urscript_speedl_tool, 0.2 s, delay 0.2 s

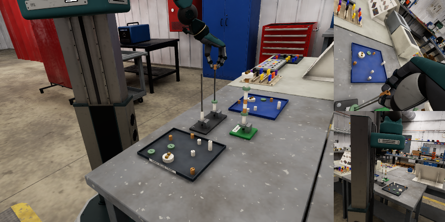R 189 217 912, 1 100 -1, 99 0 15, 6, tips 15 36 124, 21 57 125, 4 56 125. Base. Camera 473, -3 42 91, 100 8 0

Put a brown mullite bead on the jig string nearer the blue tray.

speedl(in_tool([-0.002, -0.004, 0.024, 0.00, 0.00, 0.00]), a=5)
rq_move(255)
set_thumb([0.000, 0.000, 0.000])
set_index([0.000, 0.000, 0.000])
set_middle([0.000, 0.000, 0.000])
set_base([0.000, 0.000, 0.00])
